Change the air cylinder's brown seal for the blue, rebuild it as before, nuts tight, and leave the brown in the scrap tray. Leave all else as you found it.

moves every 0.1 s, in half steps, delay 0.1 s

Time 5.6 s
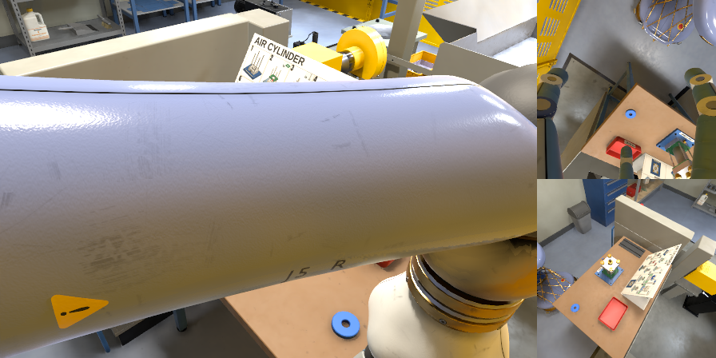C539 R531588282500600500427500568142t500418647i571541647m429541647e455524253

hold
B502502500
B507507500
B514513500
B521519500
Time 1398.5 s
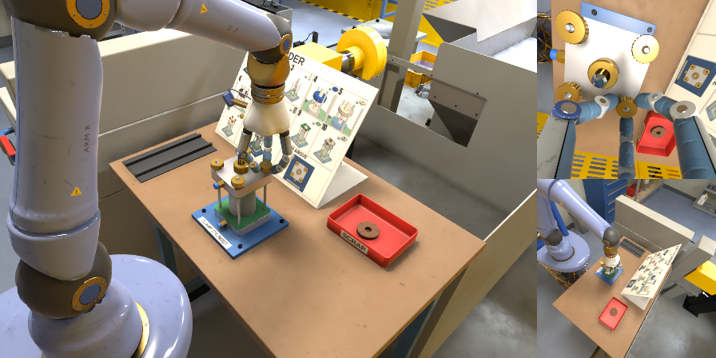C539 R502621404500600500590500543026t500479646i518511646m483510646e453528347

Rt500498500m497502500
Rt500498500i503501500m497502500
hold
R500500500500480500500m498501501
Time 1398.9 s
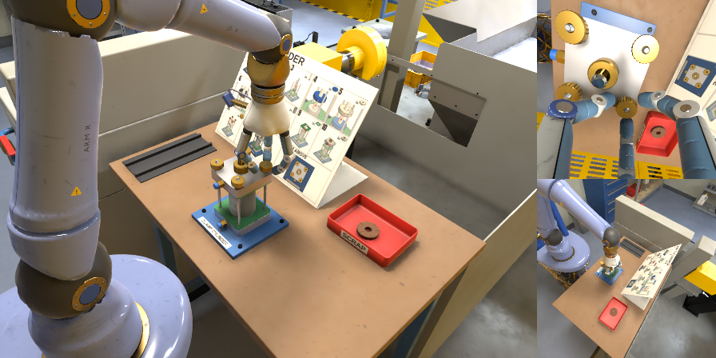C539 R502621404500600500590500543033t500476646i521512646m479512646e453528347

R500500500500444500500t500499501
R500500500500416500500
R500500500500406500500t500499500
R500500500500408500500
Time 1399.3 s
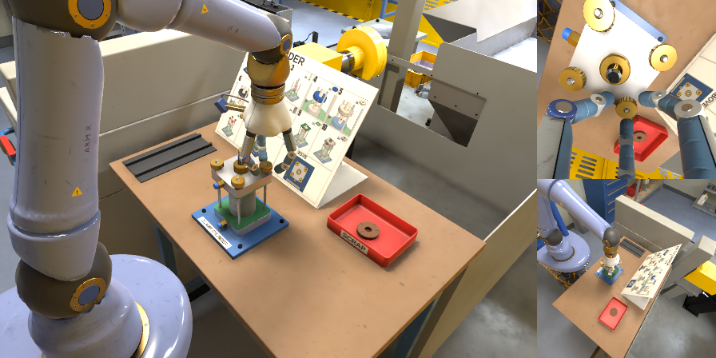C539 R502621404500600500561500579035t500474647i522512646m478513647e454528346

R500500498500410500500
R500498498500432500500
R500498500500468500500
hold
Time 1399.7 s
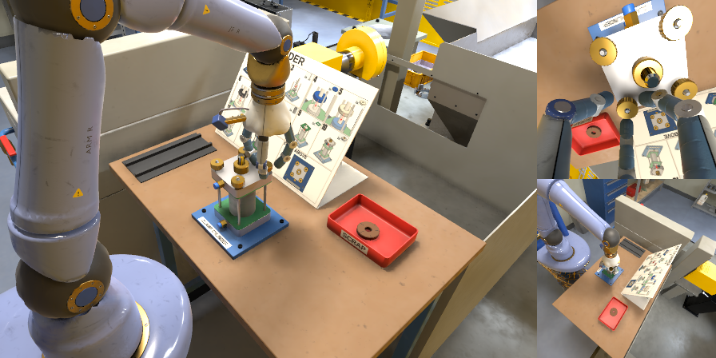C539 R503621404500600500509500600036t500474646i522512646m478513647e454528346

hold
hold
Rt500505500i496498500m504497500
hold
Rm505497500
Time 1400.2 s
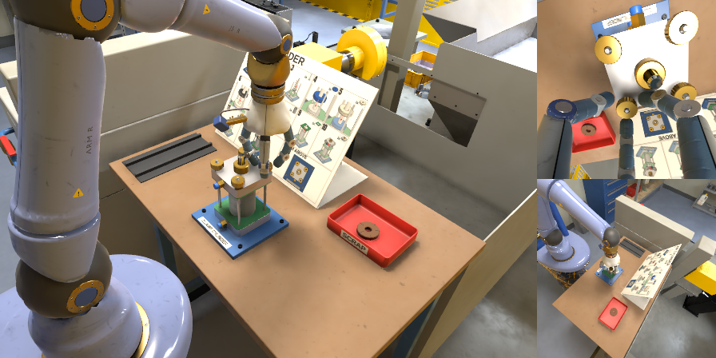C539 R503621404500600500508500600029t500478646i520511646m480511647e454528346

Rt500501500i499500500m501499500
Rt500510496i488493495m513493494
Rt500521490i475486485m526485484
Rt500523487i472484480m530483479
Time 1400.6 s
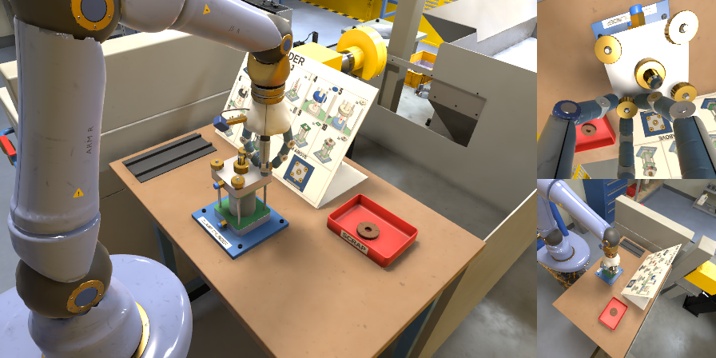C539 R502621404500600500508500600020t500482645i516509645m484510646e454528346

Rt500516492i479488487m522487486
R500498500500520500500t500514493i482490489m520488488
R502498500500558500500t500513493i483490490m519488488
R502498500500584500500t500513494i483491491m518488489
R500498498500592500500t500514493i482491489m518487488
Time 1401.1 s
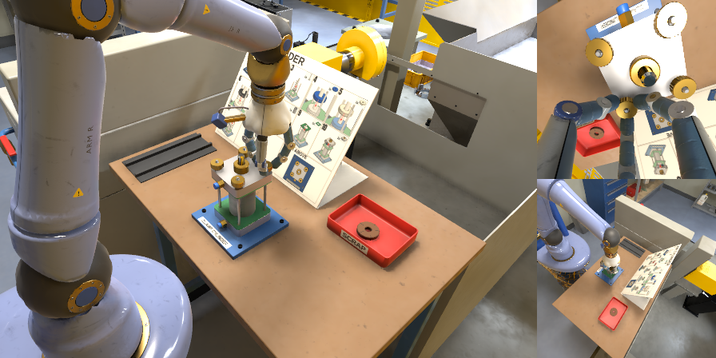C539 R503621404500600500536500593020t500482645i516508645m485510646e454529346

R500498498500594500500t500516492i479490487m520486486
R500498498500592500500t500518490i476489485m522485484
R500498498500568500500t500519490m523484483
R500498498500532500500
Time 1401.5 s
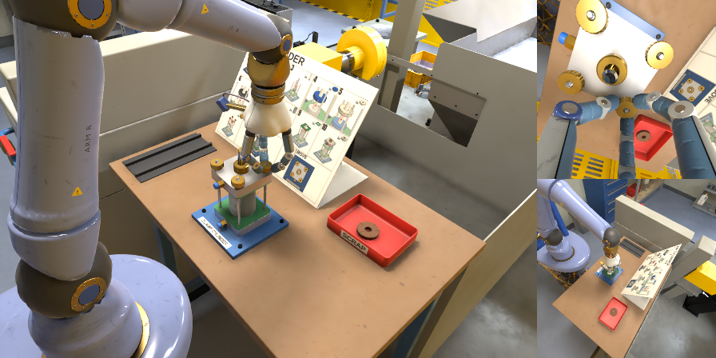C539 R502621404500600500587500550020t500482645i516508645m485510645e453528347

Rt500516492i478490487m520485486
Rt500518490i476489485m522484484
Rt500519490i475488484m523483483
Rt500510495i487493493m513491493
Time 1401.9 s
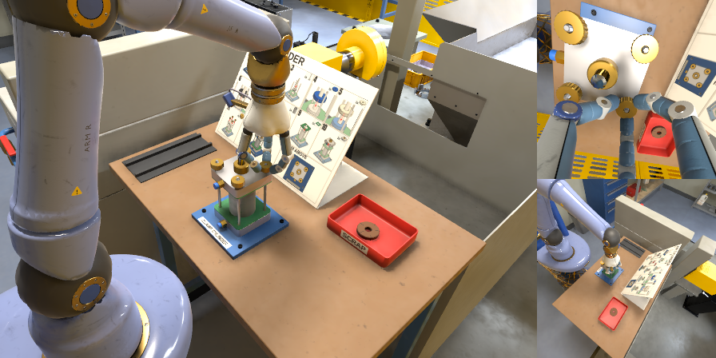C539 R503621404500600500591500543020t500482645i516509645m485510646e453528347

Rt500499500i500499500m501500500
Ri501500500m499501500
Rt500499500i501501500m499501500
Rt500499500i501501500m498501500
Rt500498500i501501500
Rt500497499i502501499m498501499
Rt500498499i501501499
